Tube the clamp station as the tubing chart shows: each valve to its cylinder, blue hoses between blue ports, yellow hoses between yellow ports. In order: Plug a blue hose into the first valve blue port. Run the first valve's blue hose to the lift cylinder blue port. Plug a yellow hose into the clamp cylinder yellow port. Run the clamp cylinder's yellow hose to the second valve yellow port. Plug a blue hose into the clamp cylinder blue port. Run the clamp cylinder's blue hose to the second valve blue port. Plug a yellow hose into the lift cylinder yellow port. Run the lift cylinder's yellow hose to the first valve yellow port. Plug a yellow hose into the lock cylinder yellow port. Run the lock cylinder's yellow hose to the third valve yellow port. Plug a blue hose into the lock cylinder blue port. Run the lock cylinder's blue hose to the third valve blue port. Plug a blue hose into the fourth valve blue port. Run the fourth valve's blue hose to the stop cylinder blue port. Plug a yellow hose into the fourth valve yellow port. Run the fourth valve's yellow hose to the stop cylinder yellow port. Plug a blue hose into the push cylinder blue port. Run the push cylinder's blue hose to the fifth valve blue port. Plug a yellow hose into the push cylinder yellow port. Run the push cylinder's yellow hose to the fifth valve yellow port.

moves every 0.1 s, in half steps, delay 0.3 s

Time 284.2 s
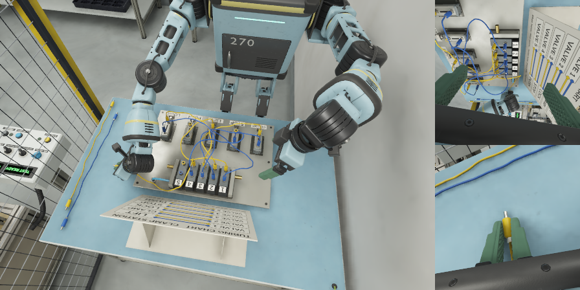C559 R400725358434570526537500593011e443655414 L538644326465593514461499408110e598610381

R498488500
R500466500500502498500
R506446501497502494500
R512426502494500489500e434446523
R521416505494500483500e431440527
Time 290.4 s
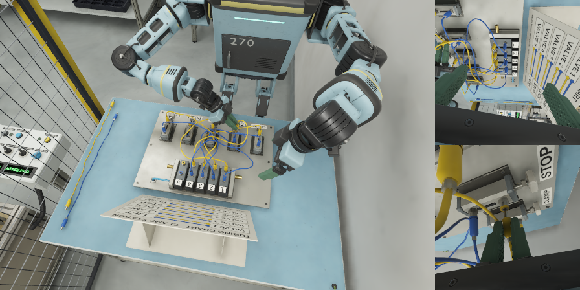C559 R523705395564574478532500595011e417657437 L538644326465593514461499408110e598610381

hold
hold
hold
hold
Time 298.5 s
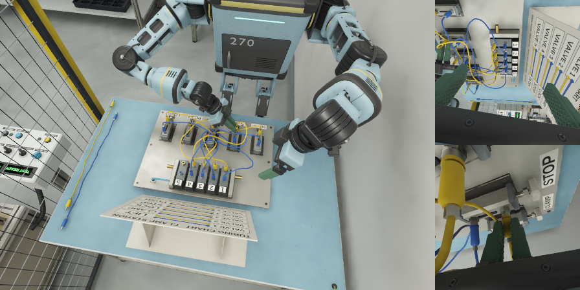C559 R523708395565573479532500595011e417659438 L538644326465593514461499408110e598610381

R498494502
R488478504
R478454505500502502500
R473430508501506506500
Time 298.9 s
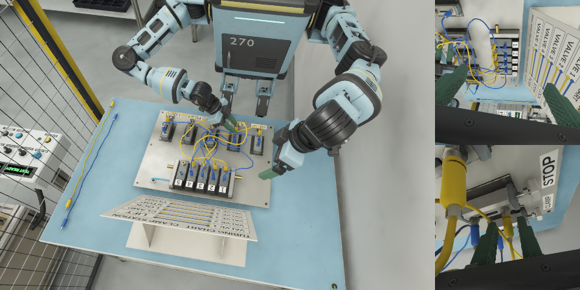C559 R522708395565573478532500595028e417658439 L538644326465593514461499408110e598610381

R473412508504510512500
R476404505508516517500
R474406503511520521500
R460414503511524525500e498432472
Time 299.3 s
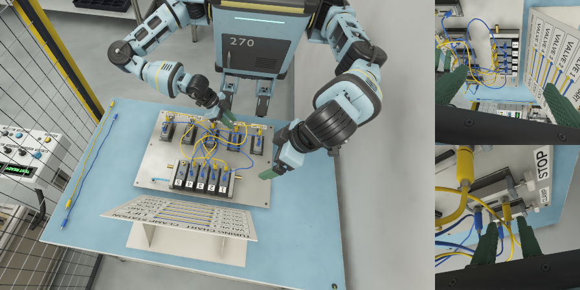C559 R519699397563574477534500594028e413653440 L538644326465593514461499408110e598610381

R442428506513524524500
R424448508515524524500
R410466508517526524500
R402480507517526524500
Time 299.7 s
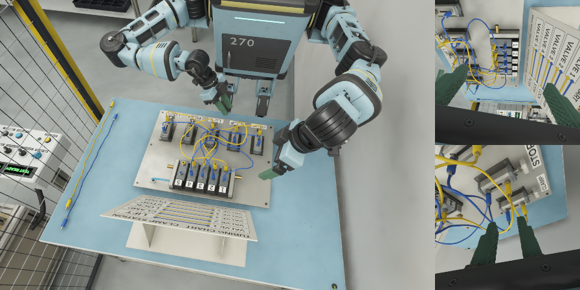C559 R512679398548584474547500588028e412641435 L538644326465593514461499408110e598610381

R400488507517524524500
R398492507519524522500
R398492507521526519500
R396492508521526519500e479478543
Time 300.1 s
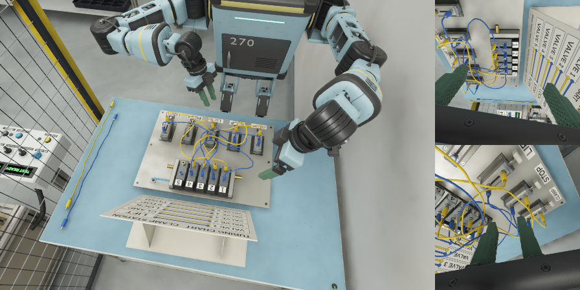C559 R494671400528593477563500578028e407631440 L538644326465593514461499408110e598610381

R396494508521524519500e485480538
R396498508523524519500e486488534
R396504508524526517500e488494532
R396510508524526517500
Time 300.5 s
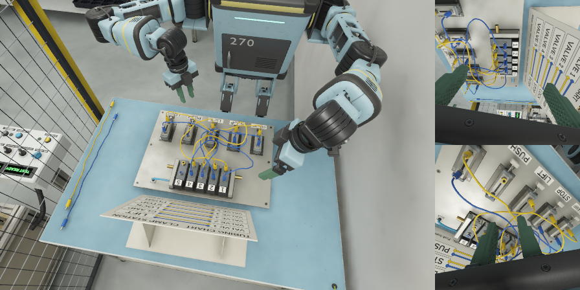C559 R472669402511599488576500565028e402626450 L538644326465593514461499408110e598610381

R396514508524526515500
R398522509524524515500
R398528509526524513500
R396532510526524513500
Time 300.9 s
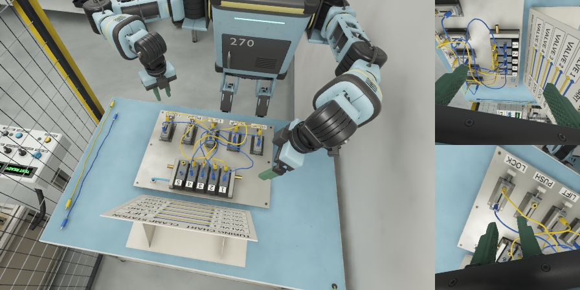C559 R450669404498600504587500550028e399625458 L538644326465593514461499408110e598610380

R398532509526524511500
R399534511525524509500
R401534511525524509500
R401536511527524507500e504504487
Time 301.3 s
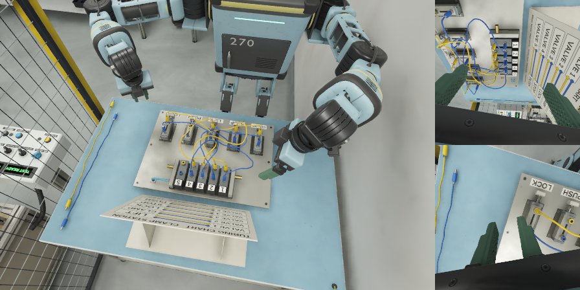C559 R428674406492597524594500533028e398626462 L538644326465593514461499408110e598610380

R405538512527524507500
R409544516525522505500
R416554519525522505500
R426564524525522503500
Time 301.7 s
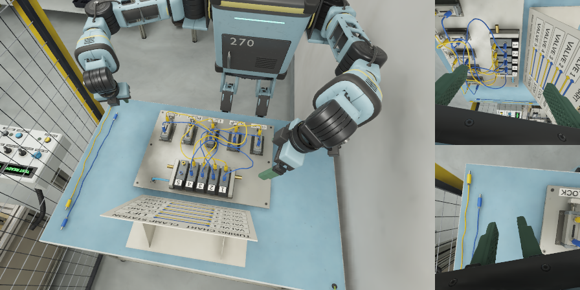C559 R407682408494590544599499515028e399628461 L538644326465593514461499408110e598610380

R441574530524522501500
R458582534522520501500
R472580532518514502500
R485564524510508501500
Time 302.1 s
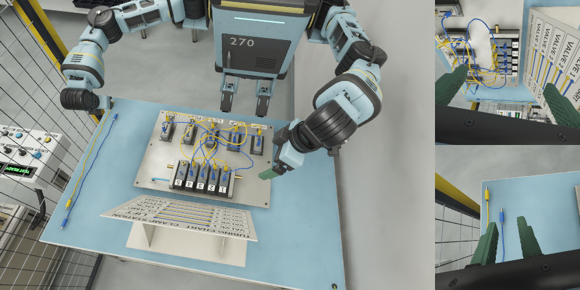C559 R389692413502580560600500497028e401633454 L538644326465593514461499408110e598610380

R492542515504504499500
R497520508
hold
hold
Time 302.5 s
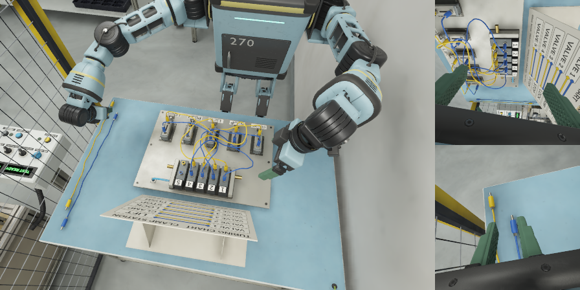C559 R382708419510571570599500486028e406642447 L538644326465593514461499408110e598610380

hold
R503514504
R508532511
R510548517
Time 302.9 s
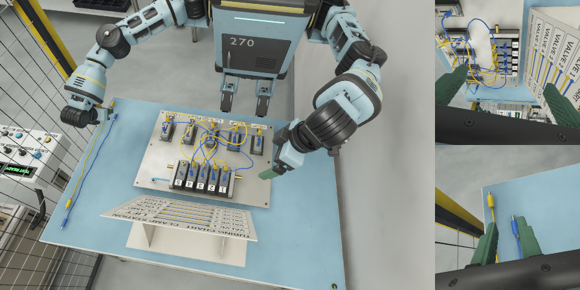C559 R382710420511570570599500485028e406643447 L538644326465593514461499408110e598610381

R510556517
R508552511e509518495
R504540503e511514491
R500524500e509510493
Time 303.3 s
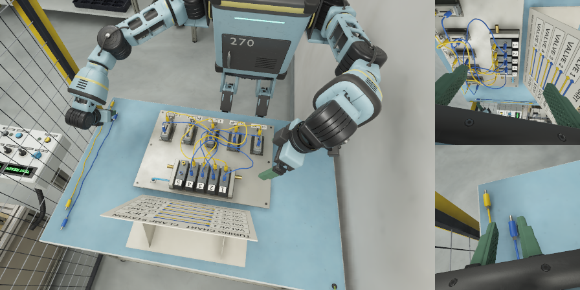C559 R383717422511570570599500485028e406646447 L538644326465593514461499408110e598610381

R500514500e508506497
hold
hold
hold
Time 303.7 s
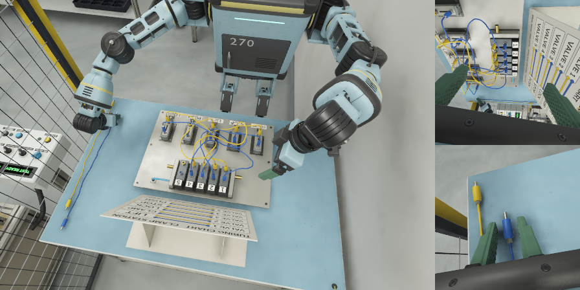C559 R384725424511570570599500485028e408649446 L538644326465593514461499408110e598610380

hold
R500504500498500502472
hold
hold
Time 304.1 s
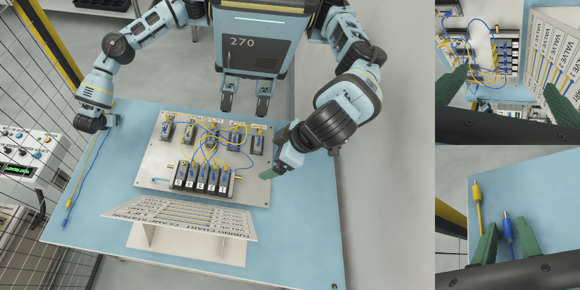C559 R384726424511570570599500485028e409650445 L538644326465593514461499408110e598610381

R496504503500500500500
hold
hold
R496498503
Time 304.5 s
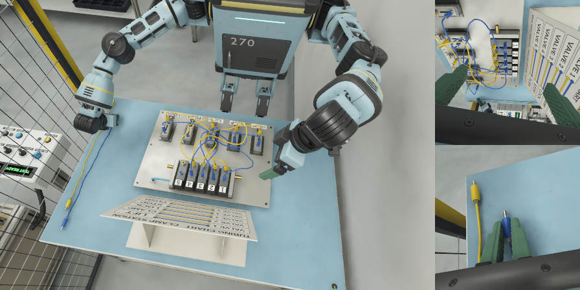C559 R384726424510571570599500485012e409649445 L538644326465593514461499408110e598610380

R496486503
R500466500496496501500
R506448499492492501500
R512434500486486500500
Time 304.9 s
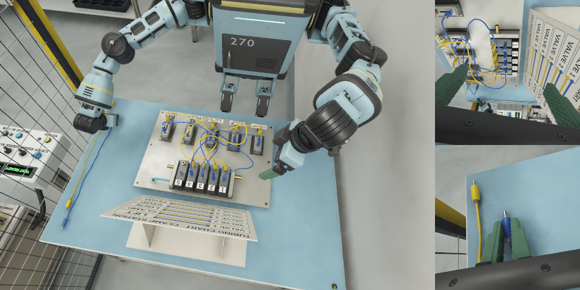C559 R384725424510571570599500485011e408649446 L538644326465593514461499408110e598610380

R518428502480482501500
R525426503474478499500
R529426504471476498500
R535426504471476498500
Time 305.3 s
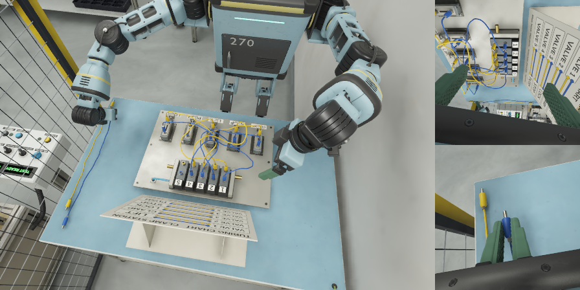C559 R385715424505575566600501491011e402641455 L538644326465593514461499408110e598610380

R541430503473474495500
R548436500473474493500
R554442497473476491500
R561452492473476491500
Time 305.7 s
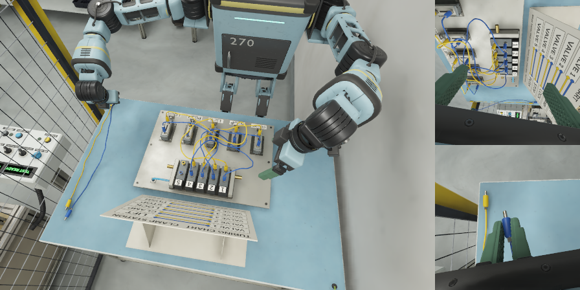C559 R391699425495587549600501509011e397631472 L538644326465593514461499408110e598610380

R567462487473474491500
R570474483474474489500
R572482482474474487500
R572490480474474485500
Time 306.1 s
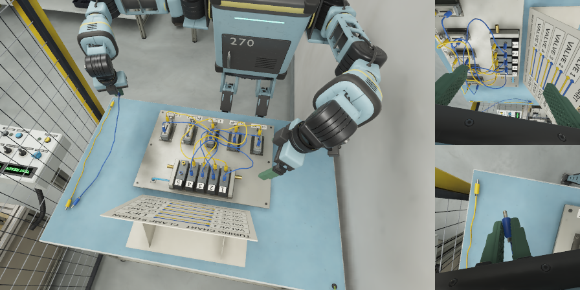C559 R402687424491596528596501527011e396626484 L538644326465593514461499408110e598610380

R570494479474476485500
R570498477476476483500
R572498476476474483500
R570500479475474481500
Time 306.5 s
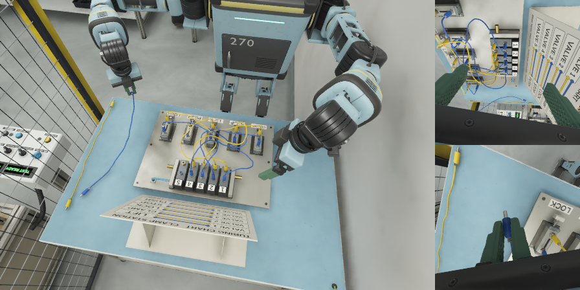C559 R418682420495600507589501545011e396624489 L538644326465593514461499408110e598610380

R568500479477474481500
R568500479479474481500
R568500477479474479500
R568500477479476477500
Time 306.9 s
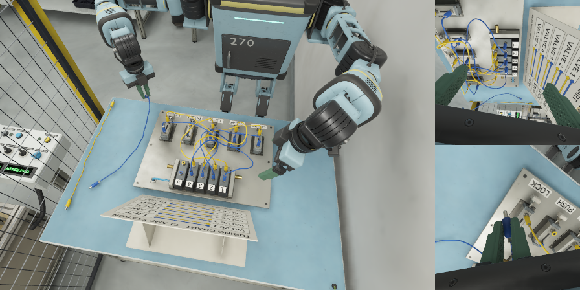C559 R433682415507599489579501561011e396623491 L538644326465593514461499408110e598610380

R568500477481476476500
R566500477483474476500
R566502477483474476500
R564506478485476476500
